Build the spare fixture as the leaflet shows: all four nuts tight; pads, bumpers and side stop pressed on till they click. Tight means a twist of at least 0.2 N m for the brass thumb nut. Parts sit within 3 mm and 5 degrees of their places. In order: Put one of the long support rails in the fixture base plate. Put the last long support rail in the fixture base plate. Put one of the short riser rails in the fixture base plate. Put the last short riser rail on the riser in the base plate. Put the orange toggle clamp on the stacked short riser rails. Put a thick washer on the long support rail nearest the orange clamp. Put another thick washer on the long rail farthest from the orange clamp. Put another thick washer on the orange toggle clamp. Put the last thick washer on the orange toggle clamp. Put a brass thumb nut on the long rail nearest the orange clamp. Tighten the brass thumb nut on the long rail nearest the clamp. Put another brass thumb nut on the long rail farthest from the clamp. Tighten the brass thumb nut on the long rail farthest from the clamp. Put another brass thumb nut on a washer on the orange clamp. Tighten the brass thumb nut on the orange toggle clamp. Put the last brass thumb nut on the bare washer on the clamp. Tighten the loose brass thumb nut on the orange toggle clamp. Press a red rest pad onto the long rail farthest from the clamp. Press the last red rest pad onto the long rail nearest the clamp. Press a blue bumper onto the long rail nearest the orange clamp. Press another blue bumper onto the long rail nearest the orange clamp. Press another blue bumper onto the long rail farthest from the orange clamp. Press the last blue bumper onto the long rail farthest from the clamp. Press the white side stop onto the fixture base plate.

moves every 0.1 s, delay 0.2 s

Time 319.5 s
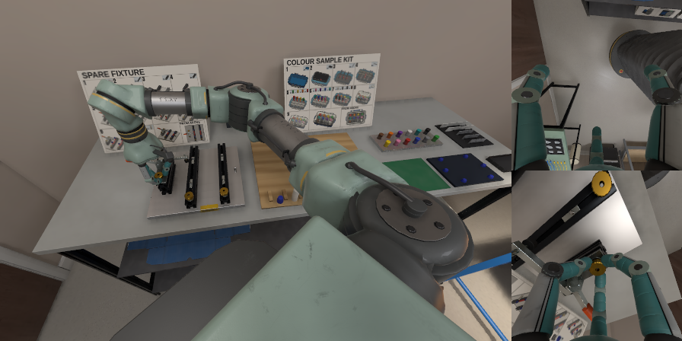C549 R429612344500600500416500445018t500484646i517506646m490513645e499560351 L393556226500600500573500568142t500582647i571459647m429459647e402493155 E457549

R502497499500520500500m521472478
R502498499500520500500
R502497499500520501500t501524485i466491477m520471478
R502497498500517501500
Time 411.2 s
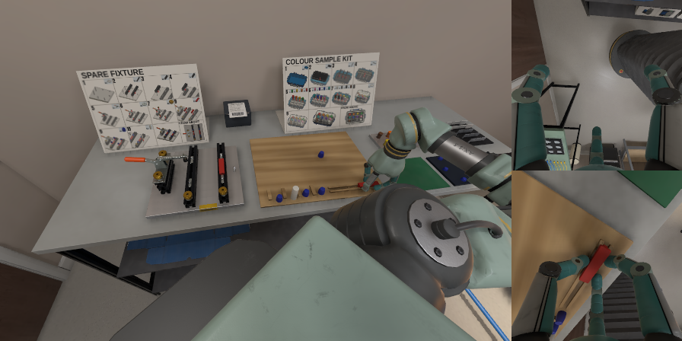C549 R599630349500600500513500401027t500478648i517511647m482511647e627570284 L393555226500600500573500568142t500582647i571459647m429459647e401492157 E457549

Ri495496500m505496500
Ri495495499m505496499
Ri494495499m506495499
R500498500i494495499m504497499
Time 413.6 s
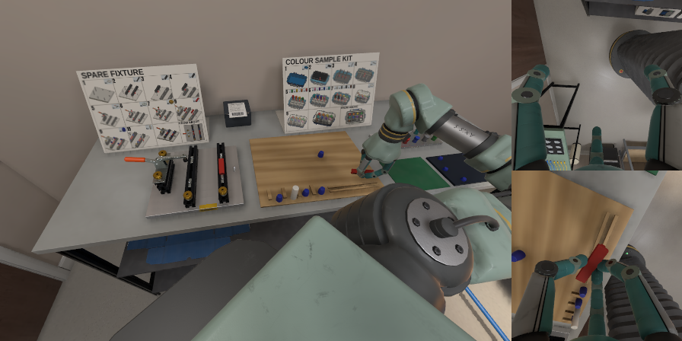C549 R584615351500600501491501400012t500476647i506505646m492505646e626566294 L392555226500600500573500568142t500582647i571459647m429459647e401492157 E457549

R434494505501519500500
R435495505501519500500
R436496505501519500500e470480558
R436497504501518500500e467466558
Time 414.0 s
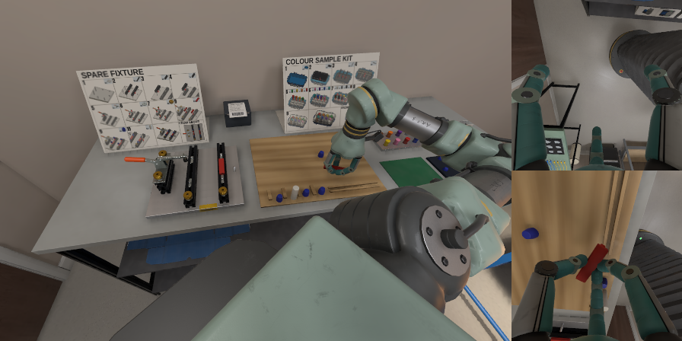C549 R563614352501600502470502405012t500476647i506505646m492505646e620568309 L393555226500600500573500568142t500582647i571459647m429459647e401492157 E457549

R435498503501518501500e459455559
R434499502500518501500
R433498502500518501500
R433498503500517501500
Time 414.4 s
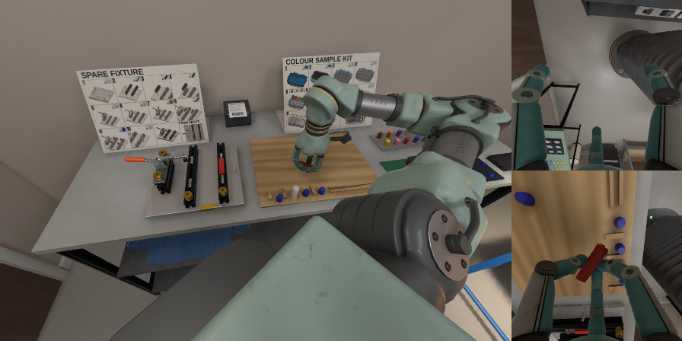C549 R536613354503600503447504415012t500476647i507505646m492505646e603553336 L393555226500600500573500568142t500582647i571459647m429459647e401492156 E457549

R433499504501517501500
R433501504501517501500
R433501503500517501500
R433501503500517501500
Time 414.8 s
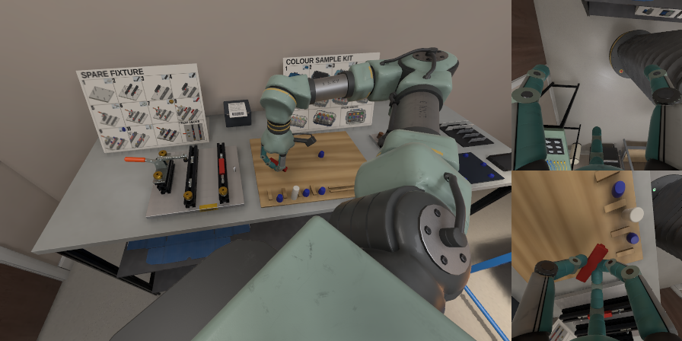C549 R512613356504600503430505429012t500476647i507505646m493505646e579540352 L393555226500600500573500568142t500582647i571459647m429459647e401492156 E457549

R433501503500517501500
R433501503501518500500
R433501503501518500500
R434501503501518500500
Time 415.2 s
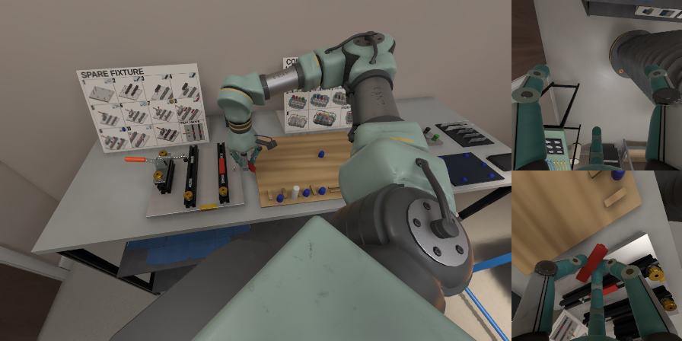C549 R491614357505600502418505444012t500476647i507505646m493505646e559537358 L393555226500600500573500568142t500582647i571459647m429459647e402492156 E457549

R436502503500518500500
R439502502500518500500
R444503501501517500500
R452502499501514500500
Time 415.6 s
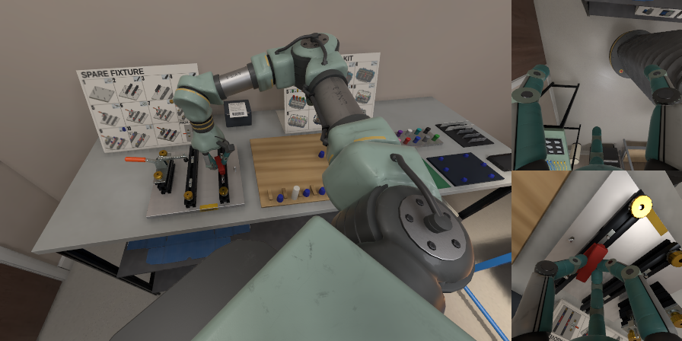C549 R467615359507600501407507464012t500476647i507505646m493505646e534538361 L393555226500600500573500568142t500582647i571459647m429459647e402493156 E457549

R461502497501511500500
R471501496
R479501496
R489500498
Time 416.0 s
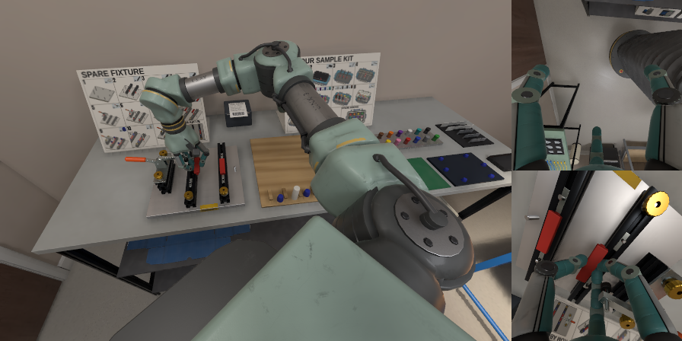C549 R449616358508600501402508481012t500476647i507505646m493505646e515541358 L393555226500600500573500568142t500582647i571459647m429459647e402493156 E457549

R496500499500500501500
R501499500
hold
hold
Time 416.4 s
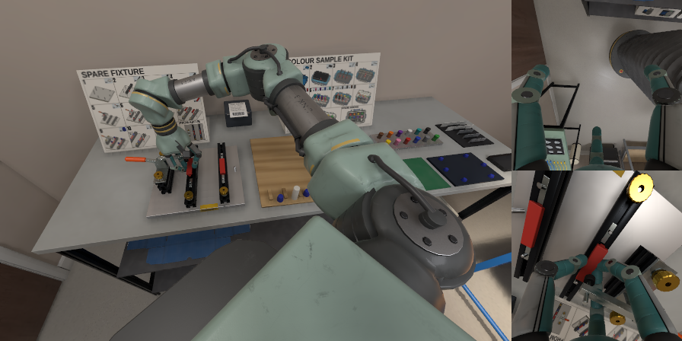C549 R445617358508600501402508482012t500476647i506505646m493505646e509542356 L393555226500600500573500568142t500582647i571459647m429459647e402493156 E457549

hold
Rt500511496i497492497m502493498
R502499500
hold
hold
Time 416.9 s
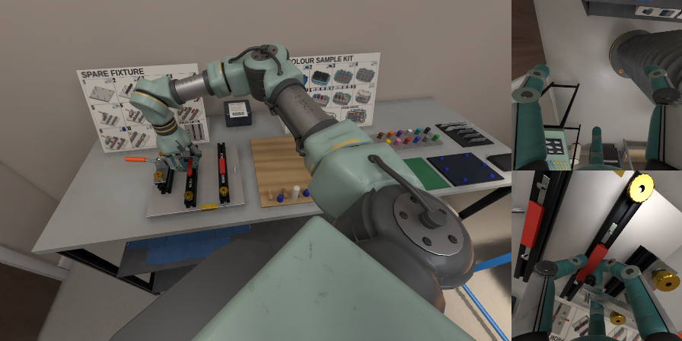C549 R445617358507600501402507482012t500476647i507505646m492505646e510542356 L393555226500600500573500568142t500582647i571459647m429459647e402493156 E457549

hold
R501499501
R500500501
R500502501
R501504500
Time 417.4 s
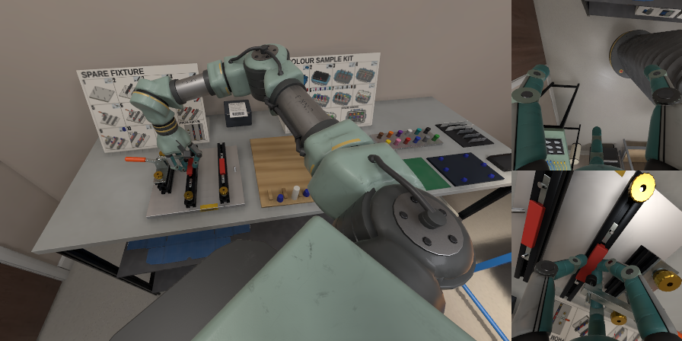C549 R445617358507600501402507482012t500475647i507505647m492504646e510542356 L393555226500600500573500568142t500582647i571459647m429459647e402493156 E457549

R501505500
R501506500
R501506500
R501505500
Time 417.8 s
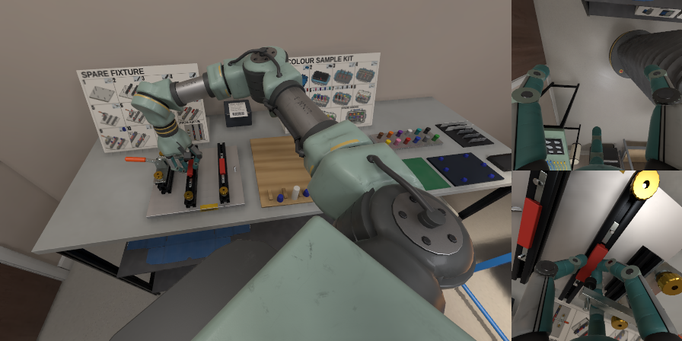C549 R445619358507600501402507482012t500475647i507505647m492504646e509543356 L393555226500600500573500568142t500582647i571459647m429459647e402493156 E457549

hold
hold
hold
hold
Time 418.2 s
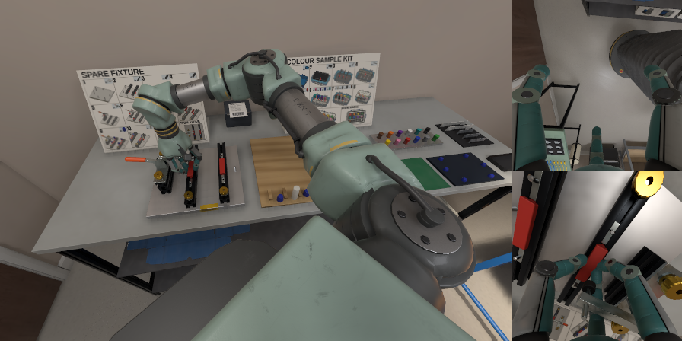C549 R445620359507600501402507482012t500475647i507504646m492504646e509544356 L393555226500600500573500568142t500582647i571459647m429459647e402493156 E457549

R502503499t500521490i487487489m512488490
Rt500531483i475481477m524482478
R502503499t500536477i470478469m530479470
Rt500528485i477483480m523484481
R502502500t500510496i492494495m508494495
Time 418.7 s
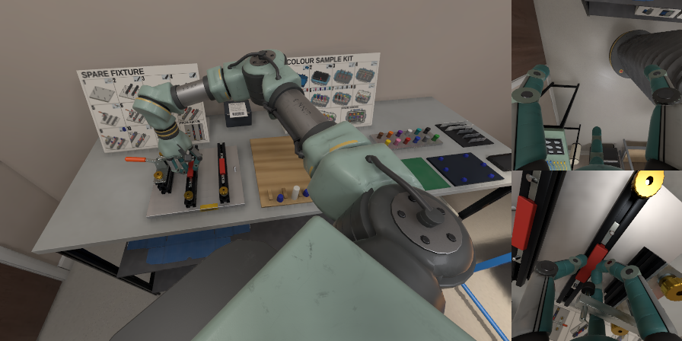C549 R444620358507600501402507482009t500476647i505503645m494503645e509545356 L393555226500600500573500568142t500582647i571459647m429459647e402493156 E457549

Rt500499501i502501501m499501501
Rt500498501i503501501m497501501
Rt500497500i504502501m496502501
Rt500497499i505503501m495503501
Rt500492498i518511501m484510501
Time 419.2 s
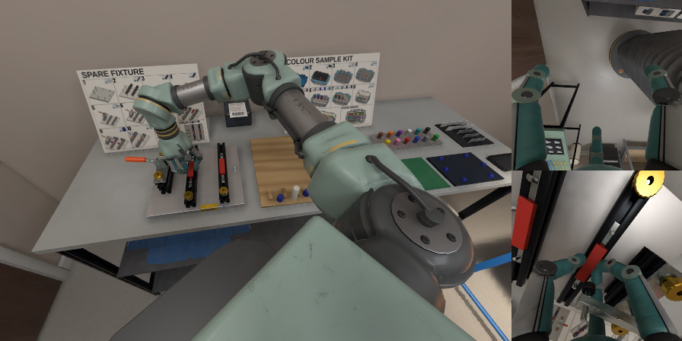C549 R444620359507600501402507482012t500473648i506504645m493504645e509545357 L393555226500600500573500568142t500582647i571459647m429459647e402493156 E457549

Rt500493499i522512502m480512502
Rt500497500i522512502m480512502
Rt500503500i518510502m484510502
Rt500506500i502501501m497502501
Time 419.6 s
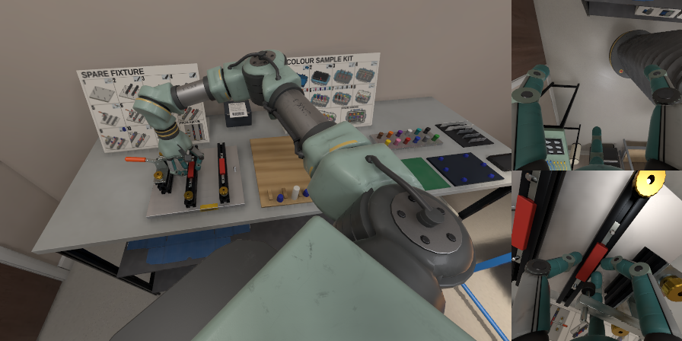C549 R445621359507600501402507482040t500465646i521512645m479512645e509545356 L393555226500600500573500568142t500582647i571459647m429459647e402493156 E457549

Rt500506500i495497500m503498500
Rm505497500
Ri496498500m504498500
Rt500502500
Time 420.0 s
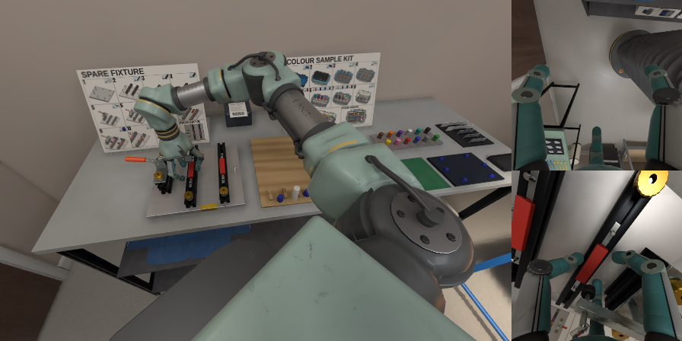C549 R445621358507600501402507482045t500470646i527515646m473516646e509545356 L393555226500600500573500568142t500582647i571459647m429459647e402493156 E457549

hold
R501498500500500501500
R501493500500500504500
R503488500499500508500
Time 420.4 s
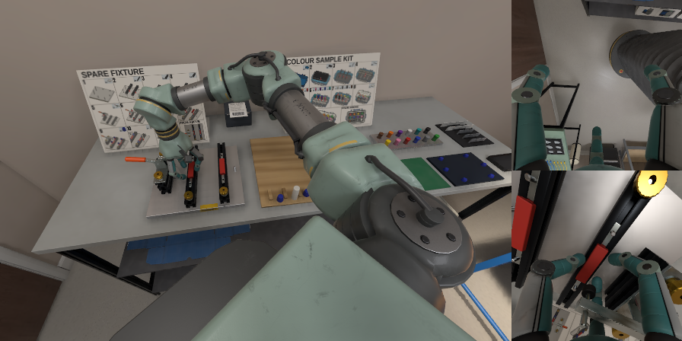C549 R445621358507600501402507482040t500472647i524514646m476514646e509545356 L393555226500600500573500568142t500582647i571459647m429459647e402493156 E457549

R507486501e518494505
R511487503e515491503
R509492502t500499500e506493501
Re503498500
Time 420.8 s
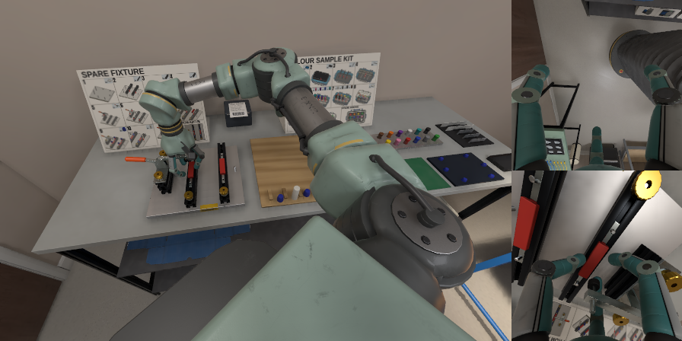C549 R446617359500600500402500482040t500473647i524514646m476514646e515543358 L393555226500600500573500568142t500582647i571459647m429459647e402493156 E457549

R502498499
Rt500504500i497498500m503498500
Rt500512500i490494500m510494500
Rt500512500i490494500m510494500
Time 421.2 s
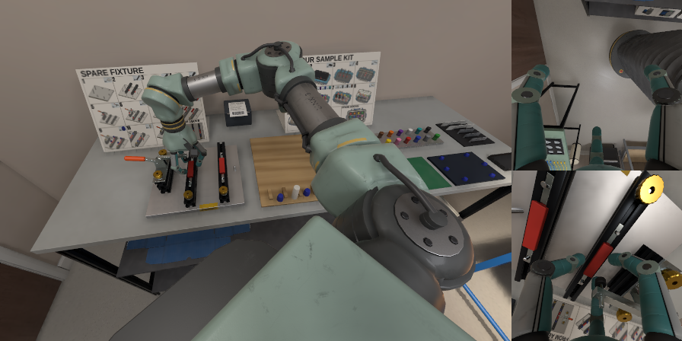C549 R447616359500600500402500482039t500473647i524514646m476514646e516541358 L393554226500600500573500568142t500582647i571459647m429459647e402492156 E457549

Rt500512500i489494500m510494500
Rt500504498i494497497m506497497
Rt500514493i482490490m518490490
Rt500503499i496498499m503498499
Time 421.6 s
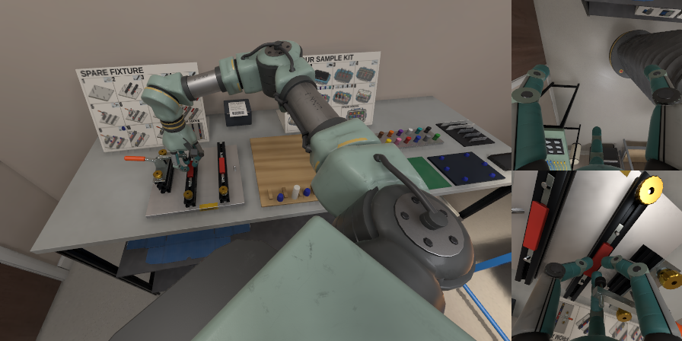C549 R447615359500600500402500482014t500486647i513508647m487508647e516541358 L393554226500600500573500568142t500582647i571459647m429459647e402492156 E457549

Rt500510495i488493493m512493493
Rt500518489i478488483m521488483
Rt500498501i501500501m499501501
Rt500505497i491495495m509495495
Rt500513492i482490487m518490487
Rt500498501i500501501m499501501
Rt500504498i493496496m507497496
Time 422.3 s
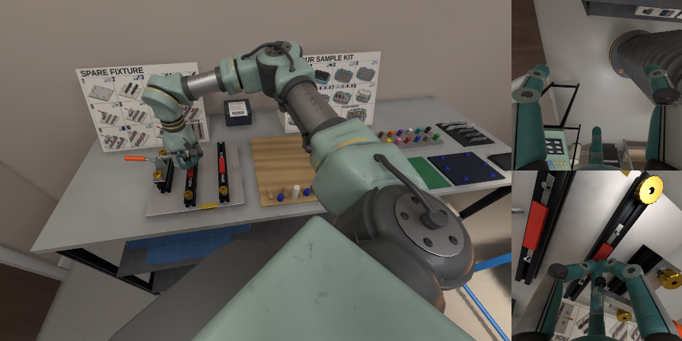C549 R447616359500600500402500482000t500491644i506503644m493503644e516541358 L393554226500600500573500568142t500582647i571459647m429459647e402492156 E457549

Rt500511494i485492490m514493491
Rt500511494i486492490m514493491
Rt500497502i501501501m498502502
Rt500502500i495498498m504498499
Rt500507496i489495493m510495494
Rt500498501i503503502m497502502
R501499500t500497502 Le496495503
R501501500
R501503500i502501501
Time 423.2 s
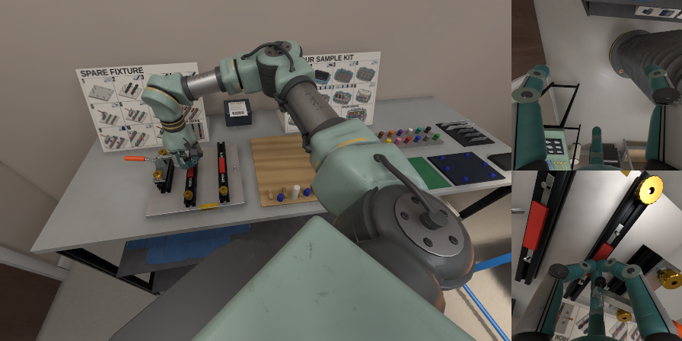C549 R447616359500600500402500482002t500490645i507504645m492504645e516541358 L393554226500600500573500568142t500582647i571459647m429459647e402492156 E457549

R502507499
R502507500
R501505500500499501500
R502505500m500501501
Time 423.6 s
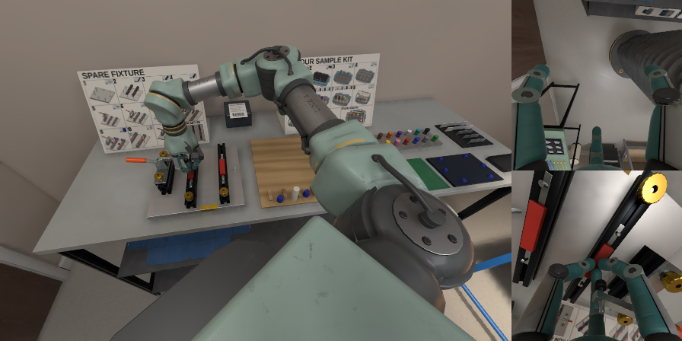C549 R447619359500600500402500482006t500489647i509505646m490505646e516543358 L393556226500600500573500568142t500582647i571459647m429459647e402493156 E457549

R502505500i501501501m499502501
hold
Ri501502501m499503501
Rm499504502
Ri501502502
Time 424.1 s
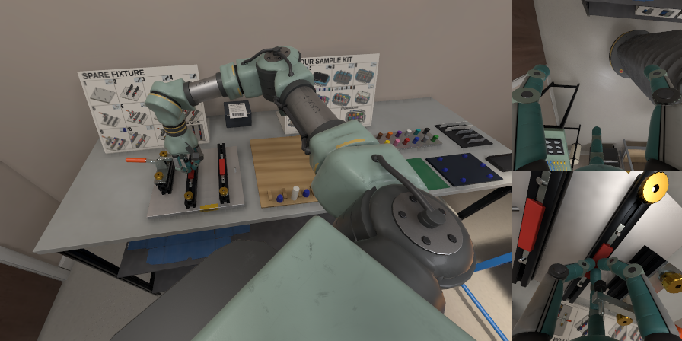C549 R447619360499600500402499481006t500488647i509504646m490504646e516544359 L393556226500600500573500568142t500582647i571459647m429459647e401493156 E457549

Ri501503502
R502502499m499505502
R502498500i502503502
R502495499
R502493499t500496500i506505502m495506502
Rt500488500i513508501m487508501
Rt500483500i514507499m485507499
Rm489504499
